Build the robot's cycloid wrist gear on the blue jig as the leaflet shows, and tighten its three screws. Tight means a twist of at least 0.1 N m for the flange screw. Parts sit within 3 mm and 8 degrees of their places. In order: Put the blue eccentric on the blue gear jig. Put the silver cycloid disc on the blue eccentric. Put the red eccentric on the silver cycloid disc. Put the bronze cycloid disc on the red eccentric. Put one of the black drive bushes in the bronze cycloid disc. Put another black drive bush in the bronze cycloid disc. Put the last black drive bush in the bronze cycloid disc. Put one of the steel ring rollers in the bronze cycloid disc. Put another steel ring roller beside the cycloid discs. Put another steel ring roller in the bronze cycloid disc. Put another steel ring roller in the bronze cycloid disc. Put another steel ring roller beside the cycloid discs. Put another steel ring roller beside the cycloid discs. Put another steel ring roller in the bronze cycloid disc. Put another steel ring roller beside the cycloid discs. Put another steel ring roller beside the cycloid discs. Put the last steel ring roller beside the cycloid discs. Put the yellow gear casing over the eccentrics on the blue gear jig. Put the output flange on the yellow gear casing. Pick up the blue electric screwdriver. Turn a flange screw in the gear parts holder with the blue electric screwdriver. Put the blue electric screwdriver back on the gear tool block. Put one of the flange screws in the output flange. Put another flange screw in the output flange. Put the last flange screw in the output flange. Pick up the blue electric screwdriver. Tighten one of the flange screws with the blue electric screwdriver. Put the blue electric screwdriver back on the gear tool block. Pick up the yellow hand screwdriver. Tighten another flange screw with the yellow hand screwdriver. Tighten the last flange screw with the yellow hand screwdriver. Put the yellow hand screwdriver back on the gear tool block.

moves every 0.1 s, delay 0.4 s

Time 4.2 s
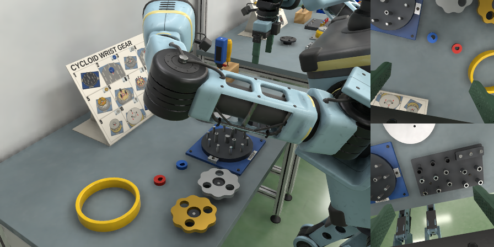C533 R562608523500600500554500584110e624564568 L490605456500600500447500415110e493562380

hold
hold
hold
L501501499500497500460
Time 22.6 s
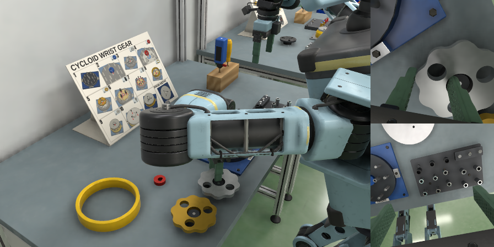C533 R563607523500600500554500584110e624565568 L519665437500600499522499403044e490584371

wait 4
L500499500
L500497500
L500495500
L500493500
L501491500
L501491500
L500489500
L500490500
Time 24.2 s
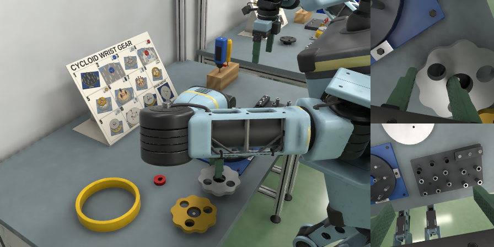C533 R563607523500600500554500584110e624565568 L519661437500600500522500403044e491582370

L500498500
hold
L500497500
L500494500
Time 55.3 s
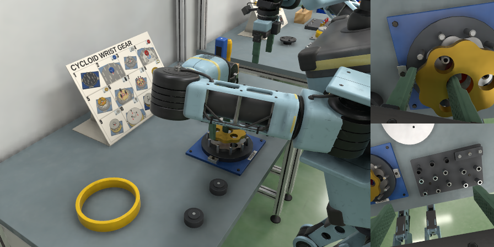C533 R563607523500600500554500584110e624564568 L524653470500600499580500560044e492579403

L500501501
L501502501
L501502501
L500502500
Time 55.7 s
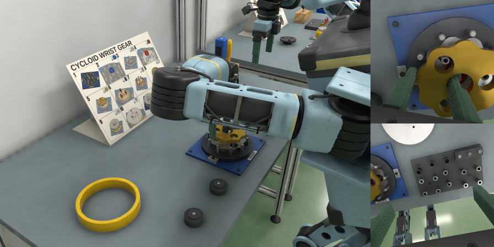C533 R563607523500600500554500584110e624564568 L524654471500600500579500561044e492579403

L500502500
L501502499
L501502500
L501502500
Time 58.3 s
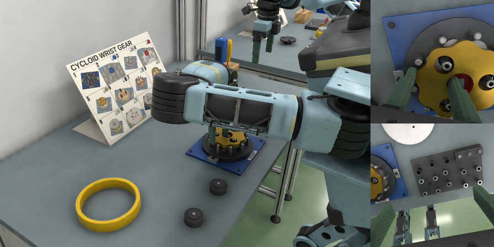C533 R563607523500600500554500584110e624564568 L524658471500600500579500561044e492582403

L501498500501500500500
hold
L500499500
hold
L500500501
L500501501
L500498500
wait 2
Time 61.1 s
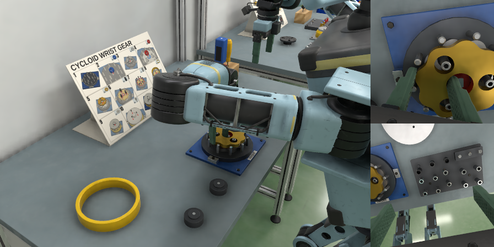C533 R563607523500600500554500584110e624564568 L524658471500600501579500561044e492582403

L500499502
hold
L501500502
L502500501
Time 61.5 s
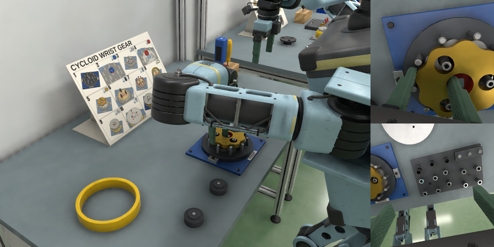C533 R563607523500600500554500584110e624564568 L524658471500600500579500561044e492582403

L503500500
L502499499
L502499498
L501499497
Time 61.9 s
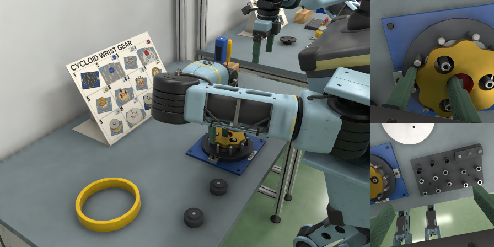C533 R563607523500600500554500584110e624564568 L524658471500600500579500561044e493582404

L499500497
hold
L497499500
L497500500
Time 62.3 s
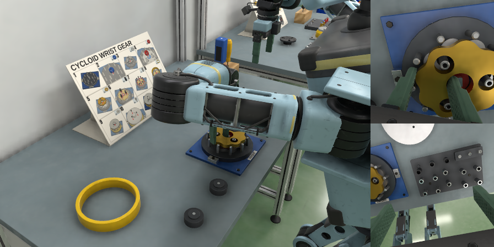C533 R563607523500600500554500584110e624564568 L525658471500600500579500561044e492582403

L497500501
L498499501
L500499501
hold
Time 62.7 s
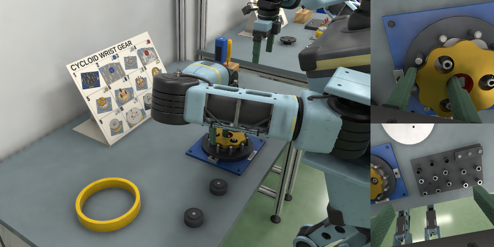C533 R563607523500600500554500584110e624564568 L524658470500600501579499561044e492583403

L500500500500501500500
hold
hold
L500500501
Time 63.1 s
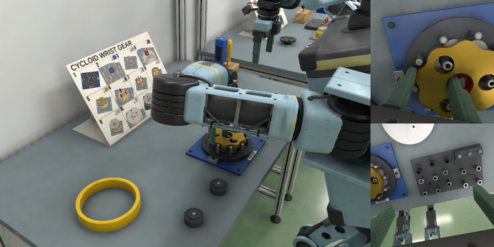C533 R563607523500600500554500584110e624564568 L524658471500600501579499561044e492583403

L500500502
hold
L500499501
L500497500501501500500
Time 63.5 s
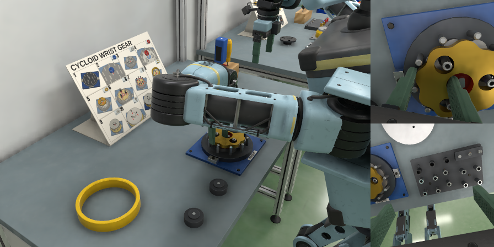C533 R563607523500600500554500584110e624564568 L524658471500600501580499560044e492583403

L500498500
hold
L501500500500500500500
L501501500
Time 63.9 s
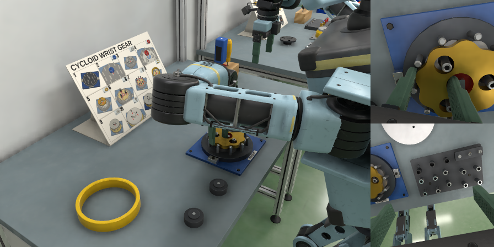C533 R563607523500600500554500584110e624564568 L524659471500600500580500559044e492583403

L500501500
L500502500
hold
L500501500
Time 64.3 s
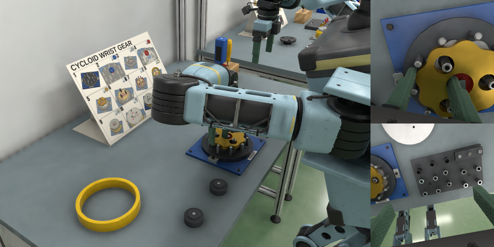C533 R563607523500600500554500584110e624564568 L524659471499600500581501559044e493583404

L500500500
L500500500500500499500
hold
R500500500 L500498500
hold
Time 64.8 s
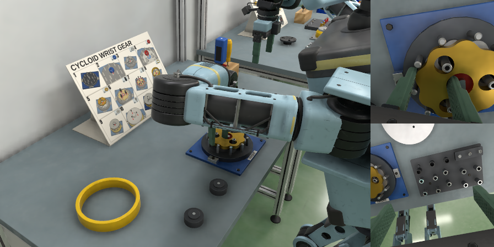C533 R563607523500600500554500584110e624564568 L524659471500600500581500559044e492583403

hold
hold
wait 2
L500497500501499500500
L501497500501498500500
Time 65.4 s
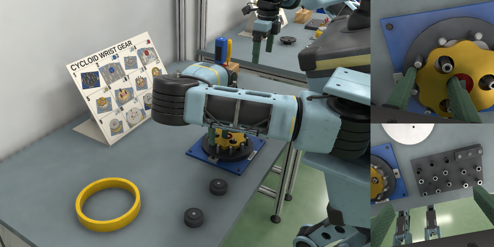C533 R563607523500600500554500584110e624564568 L524659471500600500581500559044e492583403

L501497500501498499500
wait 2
L500500500500500500514
L500501500500500500503
hold
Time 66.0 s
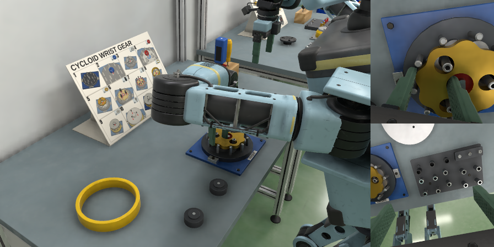C533 R563607523500600500554500584110e624564568 L524659471500600500579500561044e492583403

hold
hold
hold
hold
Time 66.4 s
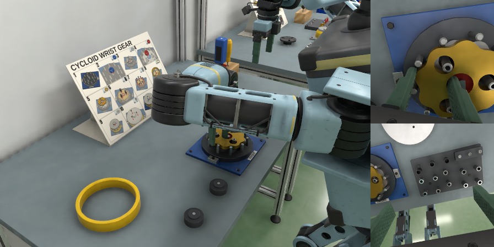C533 R563607523500600500554500584110e624564568 L524659471499600500579500561044e492583403

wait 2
R500500500500500500460
R500500500500500500460 L500500499
R500500500500500500460
R500500500500500500460
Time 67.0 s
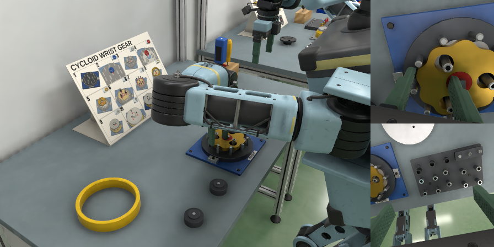C533 R563607523500600500554500584110e624564568 L524659471500600500579500561047e492583403

R500500500500500500460
R500500500500500500469
hold
hold
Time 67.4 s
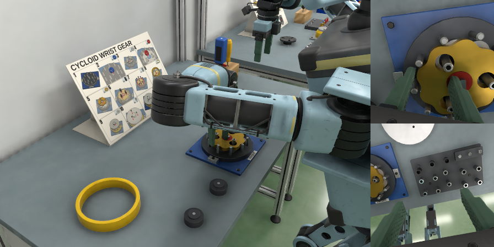C533 R563607523500600500554500584063e624564568 L524659470500600500579500561047e492583403

L500496500
L500489501
L497483498500502500500
L491480491500506500500
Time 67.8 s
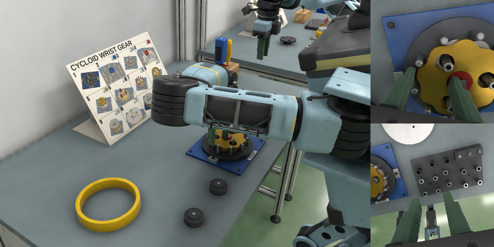C533 R563607523500600500554500584032e624564568 L524659470500600500579500561047e492583403

L484484483500510500500
L478493476500514500500
R499502499 L474499471499517500500
R499506497 L472500470499517500500
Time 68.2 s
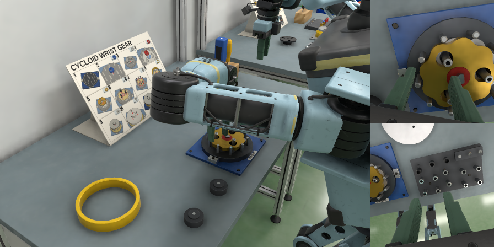C533 R563607523500600500554500584032e624564568 L522653469500600500582500558047e492580400

R499512496 L472500470500517500500e499497463
R498518495 L473499470500517500500
R496522494 L473499471500517500500
R496524493 L472500471500517500500
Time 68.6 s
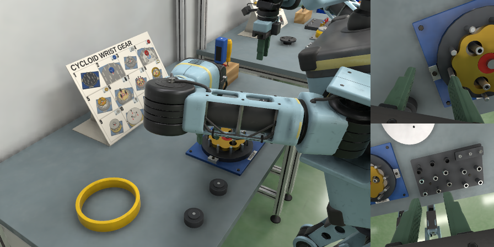C533 R563609522500600500554500584032e624565568 L512651457500600500593500537047e490579385

R496525492 L472500470500517501500
R497526492 L473501470500517501500
R497527492e492509500 L473501471499518500500
R496528493 L473500471499518500500e508499474
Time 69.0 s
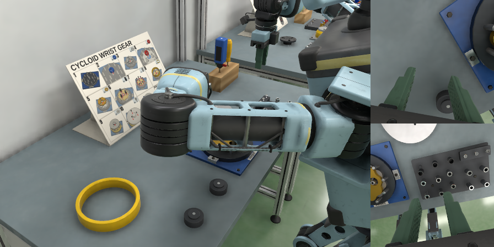C533 R561618520500600500554500584032e621569568 L500651444500600500599500512047e491579369

R495527493 L473500471500517500500
R495526492 L473500471500517500500
R497529492 L474504469499517500500
R496526494 L473499471500517501500
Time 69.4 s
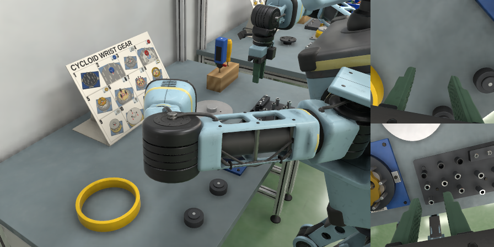C533 R560630516500600500554500584032e617573568 L488651431500600500599500486047e494580356

R497527495 L473500471500517500500
R498528496 L472504470500515500500
R499527498 L474508470500511500500
R501524500 L478512471500506500500
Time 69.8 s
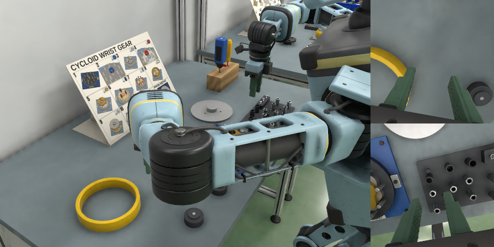C533 R558641513500600500554500584032e613578567 L477651418500600500592500461047e498581346

R501520500 L484512475
R500516500 L488511480e504500492
R500510500e498503500 L492507488
L497503495
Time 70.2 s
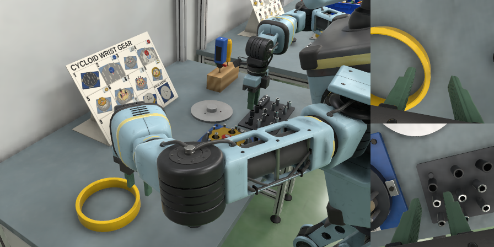C533 R558653512500600500554500584032e611585566 L466654405500600500585500447047e502583339

R499498500 L499499500500500501500
hold
hold
hold
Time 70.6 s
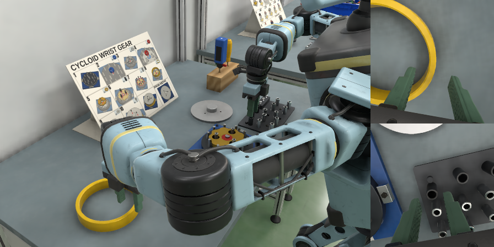C533 R558657512500600500554500584032e610586566 L462657400500600501584501446047e503583337

R500502500
R499504500
R499507500
R499508501
R500509501
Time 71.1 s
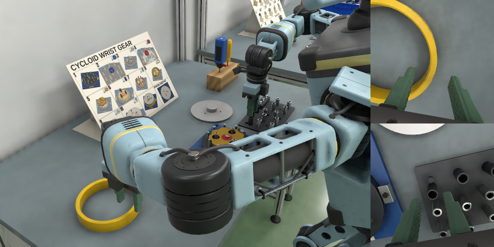C533 R558657512500600500554500584032e610587566 L462658400499600500584501446047e503583337

R500509500
R500508499
R500506500
hold
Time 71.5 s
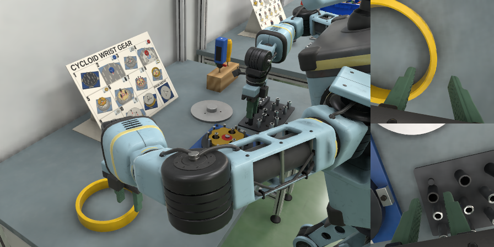C533 R557660512500600500554500584032e610589566 L462658400499600500584501446047e503583337

hold
R500500500
hold
R500501500500500500468
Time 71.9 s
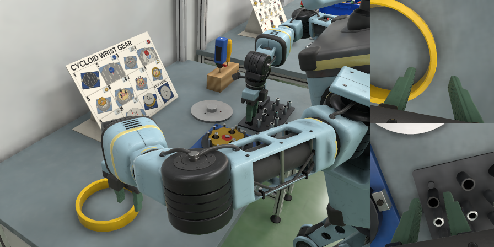C533 R557664512500600500554500584032e610590566 L462658400500600500584501446047e503583337

hold
R500500500
hold
hold
hold
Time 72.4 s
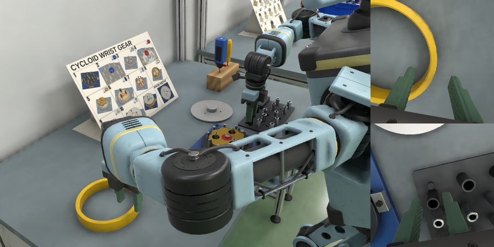C533 R557664512500600500554500584017e610590566 L462658400500600500584500446047e503583337

R500494500
R500487500
R500479501
R499474500
R496470496
R492471491
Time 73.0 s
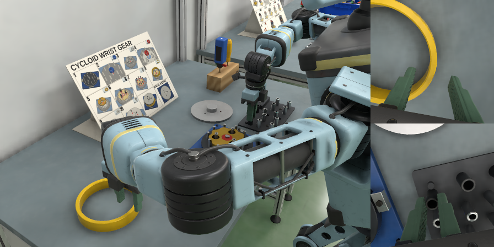C533 R557662512500600500554500584017e610589566 L462658400500600500584500446047e503583337

R486480482
R481490474e469492485
R478496470
R477498470
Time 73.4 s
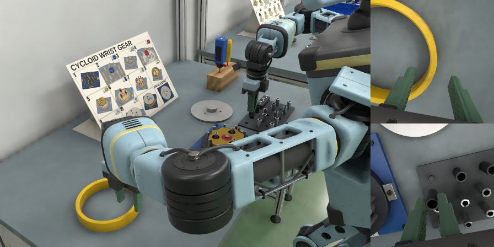C533 R556650511500600500554500584017e609583566 L462658400499600500584501446047e503583337

R478499470
R478500471
R480501474
R482503478
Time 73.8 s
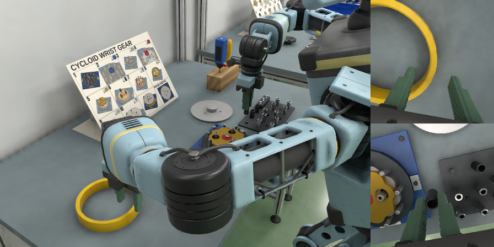C533 R548646500500600500554500584017e595581558 L462658400499600500584500446047e503583337

R488506486
R494509493
R498507498
hold
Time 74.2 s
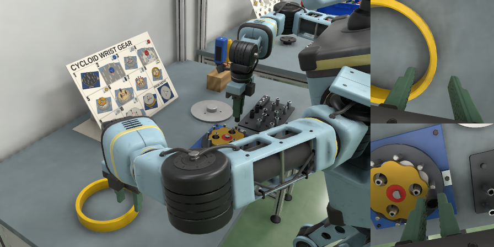C533 R539646488500600500554500584017e583582549 L462658400500600500584500446047e503583337

hold
hold
R501500500
hold
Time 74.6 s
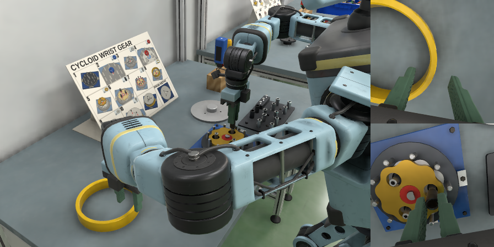C533 R537649485500600500554500584017e581584547 L462658400499600500584501446047e503583337

R501501499
R501502499
R501503499
R500503500
R500502500
R500502500
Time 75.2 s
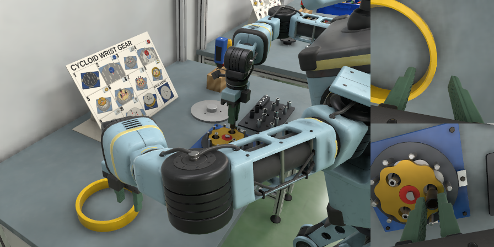C533 R537650485500600500554500584017e581584547 L462658400499600500584501446047e503583337

R500503500
R500505500e499499499
R500505500
R500504500
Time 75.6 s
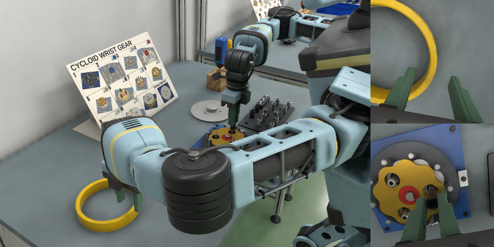C533 R537651485500600500554500584017e581585547 L462658400500600500584500446047e503583337

R501505500
R500505500
R500504500
R500504500
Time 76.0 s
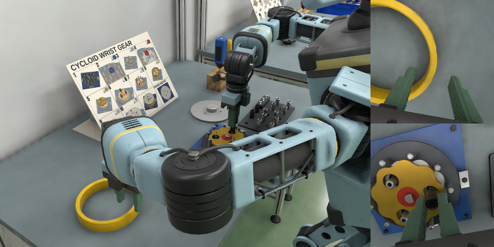C533 R537653485500600500554500584017e581585547 L462658400500600500584500446047e503583337

R500504500
R500504500
R500504500
R500505500
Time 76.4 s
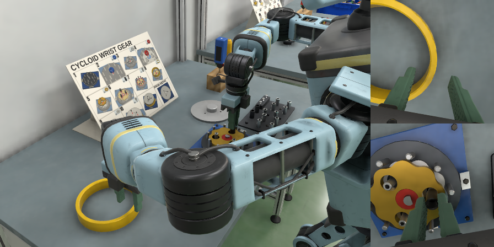C533 R537655485500600500554500584017e581586547 L462658400499600500584501446047e503583337

R500505500
R500504500
R500504500
R500505499
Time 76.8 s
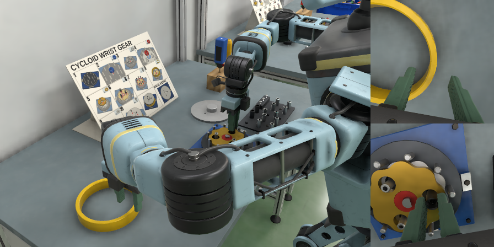C533 R537656485500600500554500584017e581587547 L462658400499600500584501446047e503583337

hold
R500501499
hold
hold
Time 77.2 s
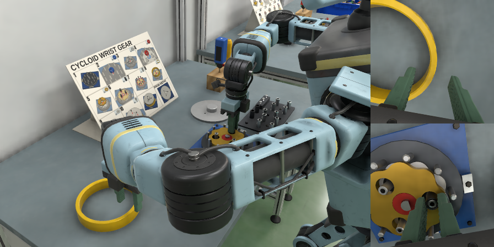C533 R537658485500600500554500584017e581589547 L462658400499600500584501446047e503583337

R500501500500500500515
R500501500500500500510
hold
R500500500
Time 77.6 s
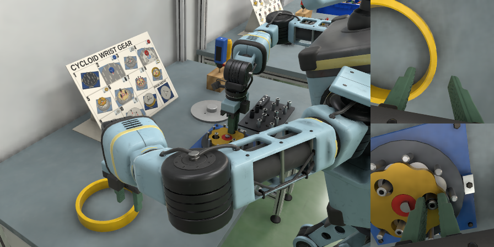C533 R537659485500600500554500584017e581589547 L462658400499600500584501446047e503583337

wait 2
R500496500
R500490501
R503487506
R509488515
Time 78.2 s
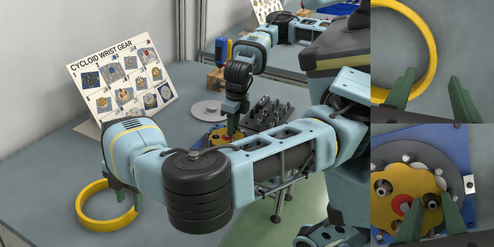C533 R537659485500600500554500584027e581589547 L462658400499600500584500446047e503583337

R514492523
R518497530
R520500534
R521501535
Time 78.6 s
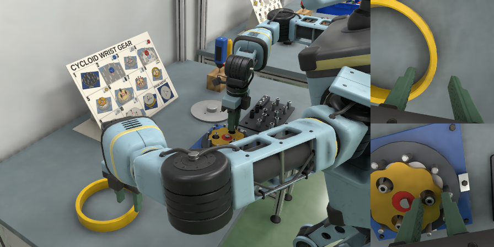C533 R539655488500600500554500584027e583586549 L462658399500600500584501446047e503583337

R522502535e535496521
R522502534
R521500533
R521499534
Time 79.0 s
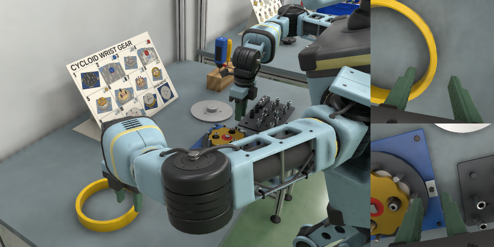C533 R547654502500600500554500584027e597585560 L462658400500600500584501446047e503583337

R519502532
R516508527
R510513517
R504515507
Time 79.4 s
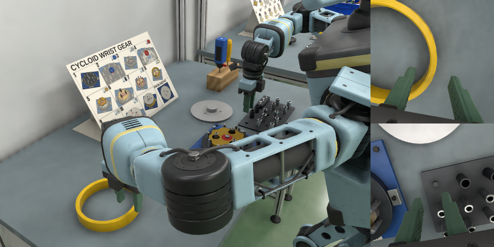C533 R556654517500600500554500584027e613585567 L462658400500600500584501446047e503583337

R500513501
hold
hold
hold
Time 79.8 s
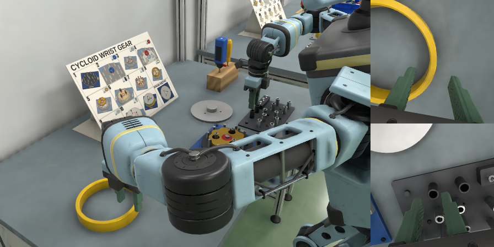C533 R561659525500600500553500585027e621587570 L462658400499600500584501446047e503583337

R500502500
R500504500
R501506500
R501507500
R500507500
